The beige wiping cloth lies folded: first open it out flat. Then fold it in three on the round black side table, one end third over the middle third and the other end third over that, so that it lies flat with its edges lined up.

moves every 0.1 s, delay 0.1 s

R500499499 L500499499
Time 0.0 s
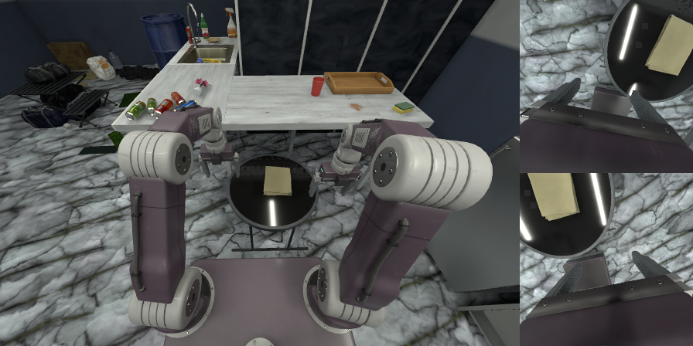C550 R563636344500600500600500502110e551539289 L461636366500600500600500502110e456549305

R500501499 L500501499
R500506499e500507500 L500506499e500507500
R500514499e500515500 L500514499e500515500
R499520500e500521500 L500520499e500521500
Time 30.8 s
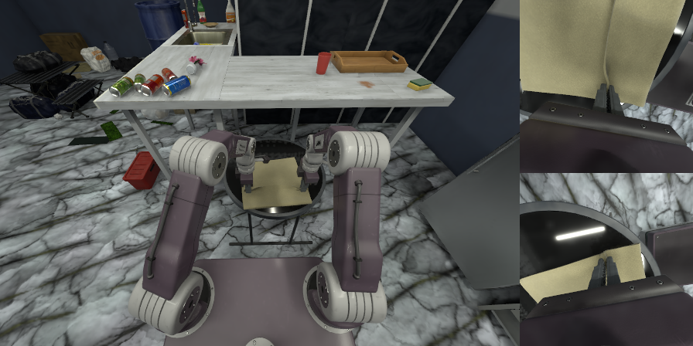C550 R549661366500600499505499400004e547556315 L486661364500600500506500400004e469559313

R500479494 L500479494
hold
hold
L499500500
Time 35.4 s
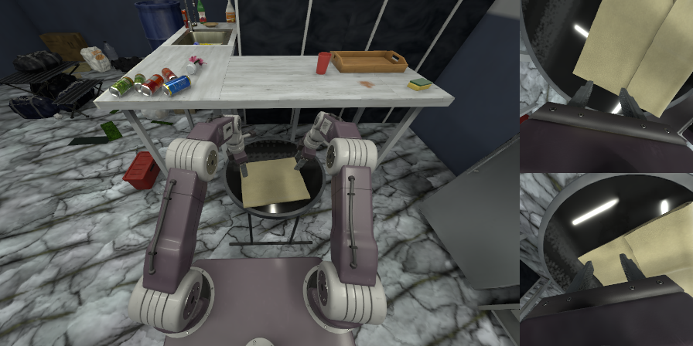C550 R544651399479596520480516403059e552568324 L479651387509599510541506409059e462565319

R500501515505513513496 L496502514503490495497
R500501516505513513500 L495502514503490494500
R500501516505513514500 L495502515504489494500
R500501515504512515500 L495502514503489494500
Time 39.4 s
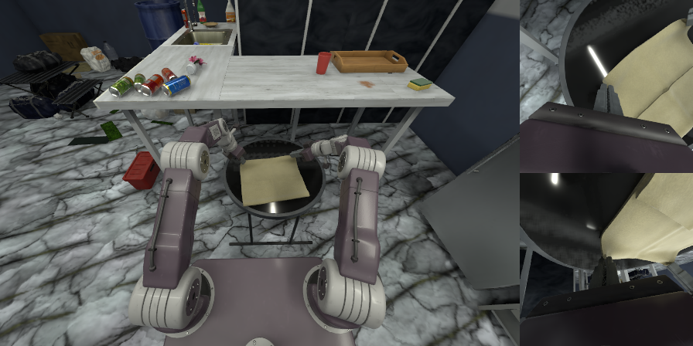C550 R540653415445568549435502424003e563577327 L478653402528592527573498432002e456570323

R502486482504481496500 L502485482500514493500
R503487480504481497495 L502486481502513493500
R503488478503481497500 L502486480503513493500
R503487477504481498500 L503487478504513493500
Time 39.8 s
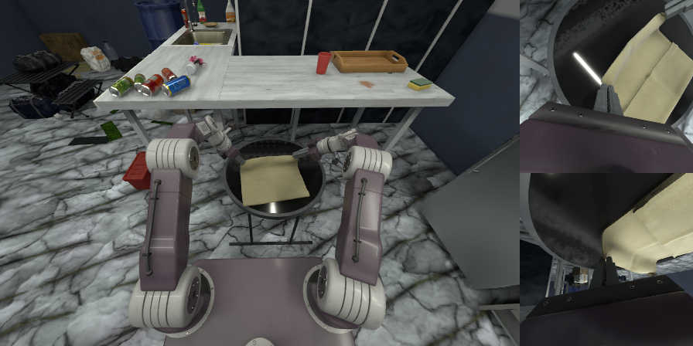C550 R542648407438569537458510410003e566577326 L479647395541588523558494419002e452565320

R503487476504481499500 L503488478505512493500
R503487476505481500500 L503488477507512493500
R503488474505481500500 L502487475508511493500
R503489469505481501500 L503488471508511493500
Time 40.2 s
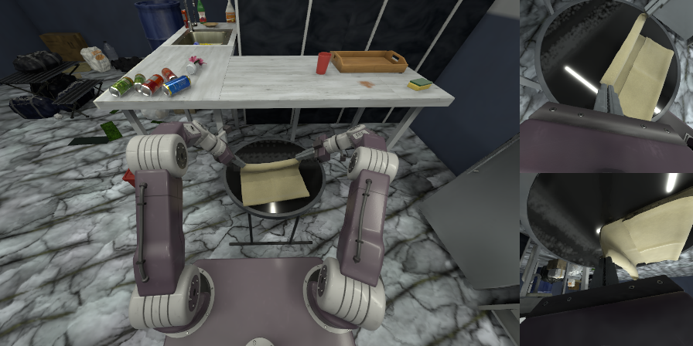C550 R543642398431568524483517403002e569577325 L480642386553582523543497410002e449558315

R504491464504481502500 L504491466508511494500
R505498459502483502500 L505499461507509495500
R506507456500486501500 L505507459505507496500
R506516456499490501500 L505516459504506497500
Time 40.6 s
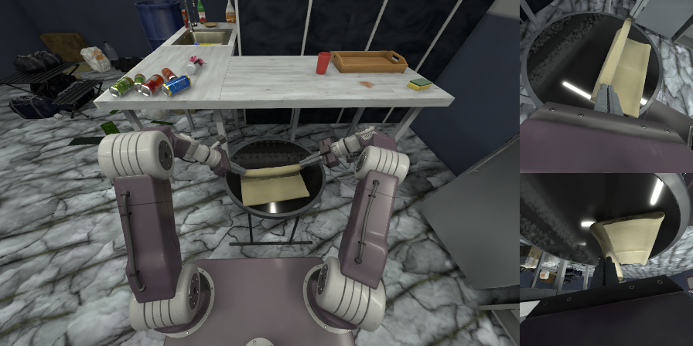C550 R545640386426566512504522403002e572574322 L482640374561575524533504406002e446551307

R506521458498492501500 L504521461503504498500
R505523464498495500500 L503523466
R504523470 L503523472
R503524475 L503524477
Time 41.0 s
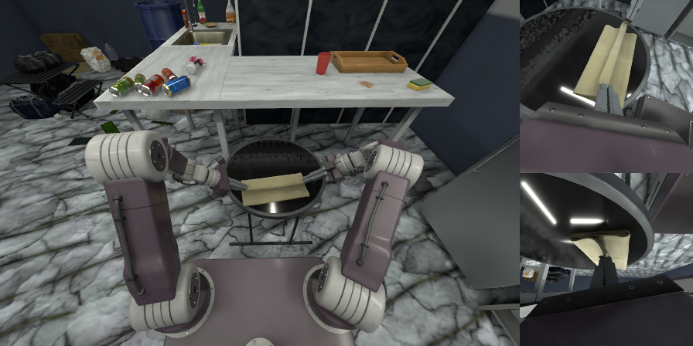C550 R548649368424565503514521403002e575571319 L484649357565572525528507404002e445548303

R503523480 L502523481
R502515488 L501515488500501500500
hold
hold
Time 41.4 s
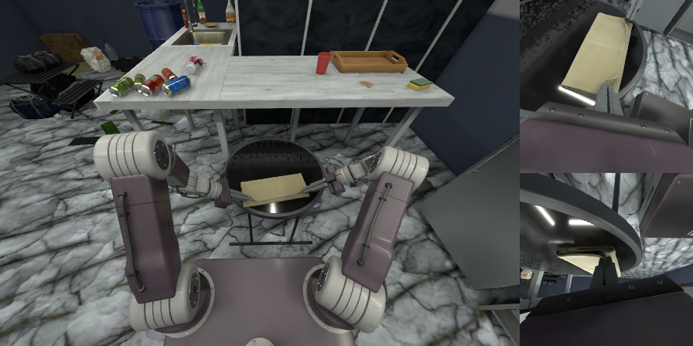C550 R549657361424565502515521403002e577571318 L485657351565572524527507404002e445551306

hold
hold
hold
R500498492500500500515 L501499492500500500516
R501498484500500500540 L503498485500500500540
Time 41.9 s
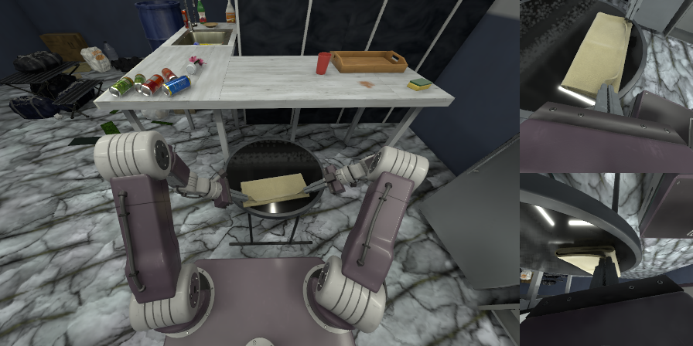C550 R549657361424565502515520403002e577571318 L485657351565572524527507404002e445551307

R502496481500499500538 L504497483500500500540
R504493484500499500514 L503496484500501500540
R511488486 L496491483500501500540
R520482488 L487483481500500500536
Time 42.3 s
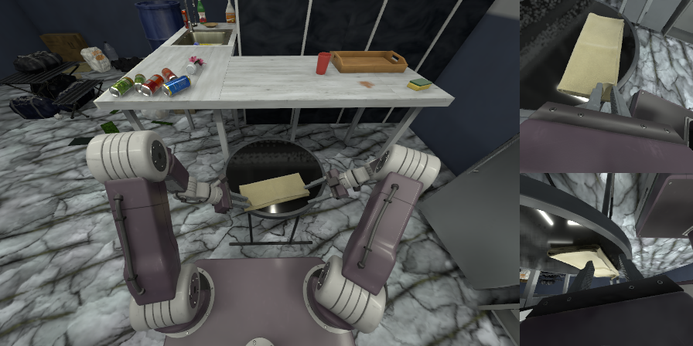C550 R550655354424565502515521403055e578567315 L486656344565572523527507404035e445548304

R525474491 L481473484
R525466495 L480464488
R517457497 L485455493
R509453498 L491453496
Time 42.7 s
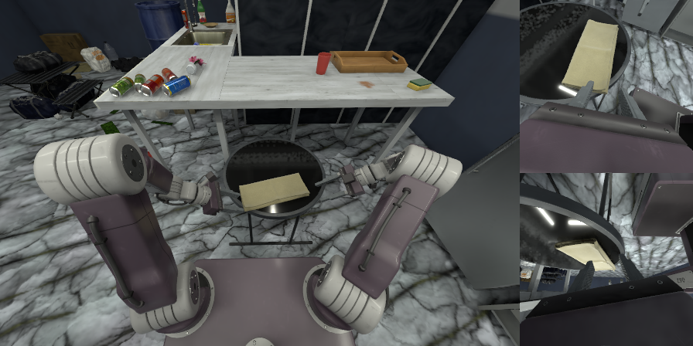C550 R560643351424565502515521403055e581563309 L479643338565572524528507404056e444541292

R503467499500500500500 L496468498
L499487499
hold
hold
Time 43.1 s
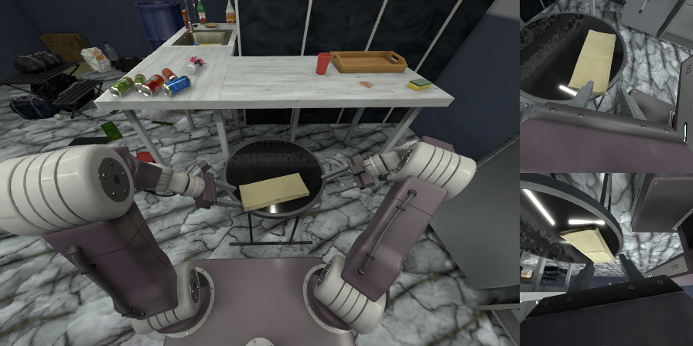C550 R562633351424565502515520403055e579558306 L477633338565572524527507404056e446537280

hold
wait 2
L499499501
hold
hold
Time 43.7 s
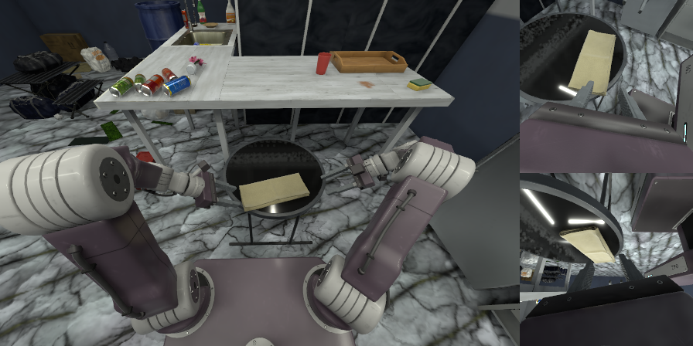C550 R562633351424565502515520403055e579558306 L477633338565572524527507404056e446537281

hold
L508516506499500504472
L516534514497500508460
L520543517496500510460
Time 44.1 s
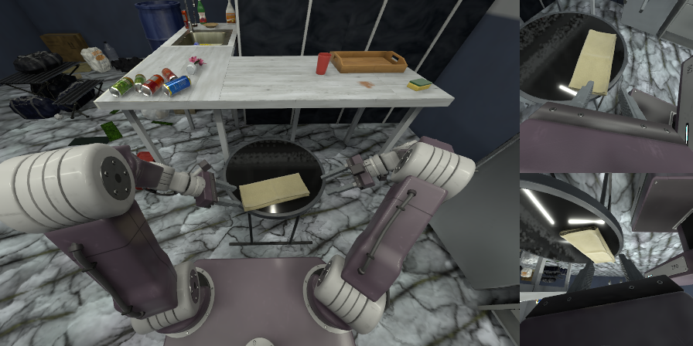C550 R562633351424565502515521403055e579558306 L478635339564573523527507404056e446538283

L518542515497500509460
L512535509499500506484
L505528504
L501522501
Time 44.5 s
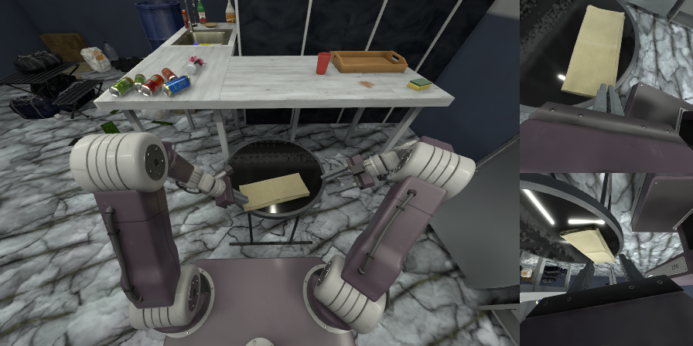C550 R562633351424565502515520403055e579558306 L486652345555581519526505403000e450544297

L501519500
L501512504
L502506509
L502502513
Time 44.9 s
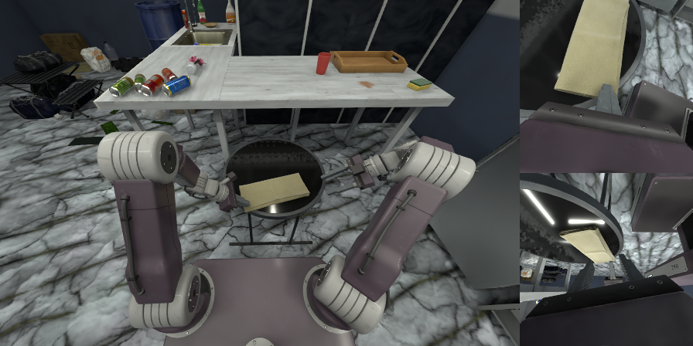C550 R562633351424565502515520403055e579558306 L486660346555582519526505404000e450548304

L502501514
L501500515
L501498515
L500492511
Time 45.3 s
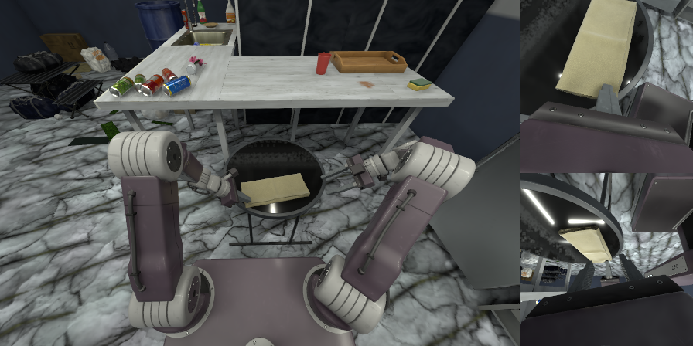C550 R562633351424565502515520403055e579558306 L487661352554582519526505404000e451550307

L497484507500500500514
L494475503500500500506
L490468499500500500524
L483463497
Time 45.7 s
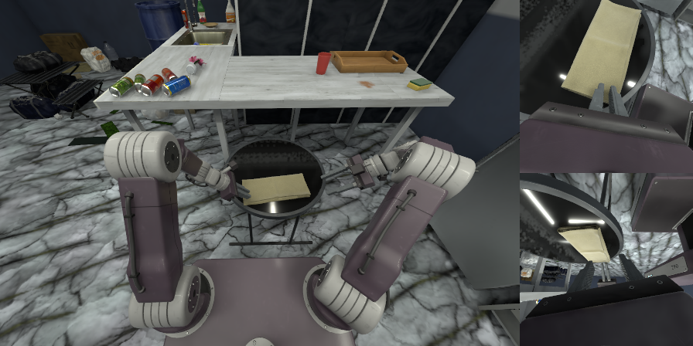C550 R562633351424565502515520403055e579558306 L486655356554582519526505404014e450548304

L476460495500500500540
L471460494500500500526
L471463493
L481477495
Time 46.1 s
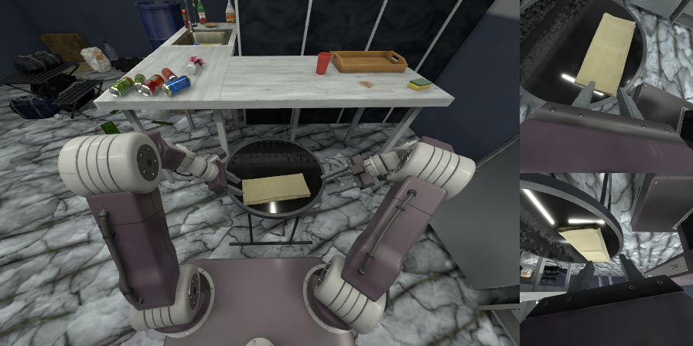C550 R562633351424565502515520403055e579558306 L478639354554582520526506404050e447542293

L492491497
L499499499
hold
hold
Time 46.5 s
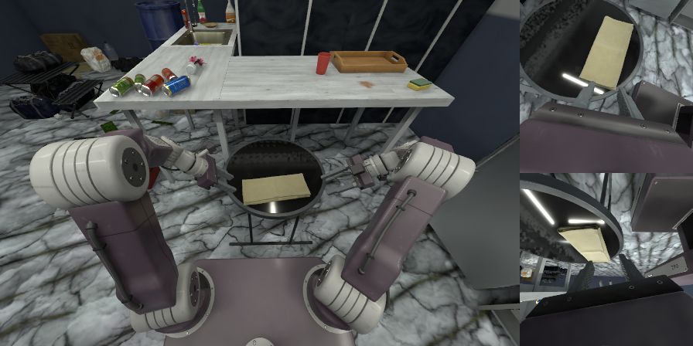C550 R562633351424565502515520403055e579558306 L473633353554582519526506404050e446540289

hold
hold
hold
hold
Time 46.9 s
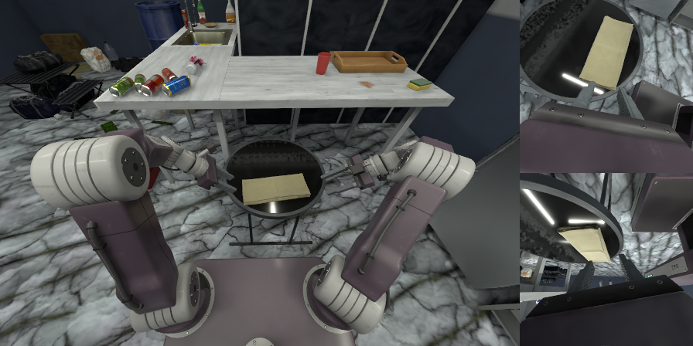C550 R562633351424565502515520403055e579558306 L473633353554582519526506404050e446540289

hold
hold
hold
hold
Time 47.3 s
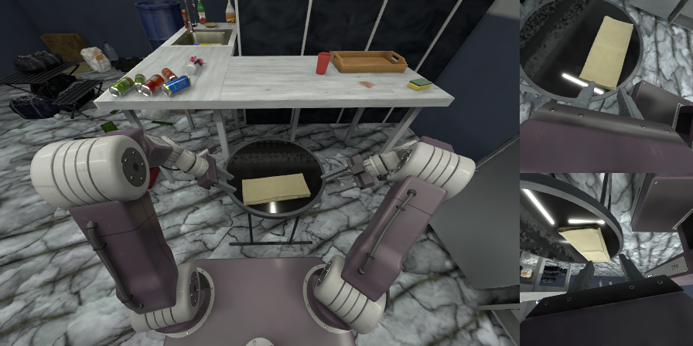C550 R562633351424565502515520403055e579558306 L473633353554582519526505404050e446540289

done
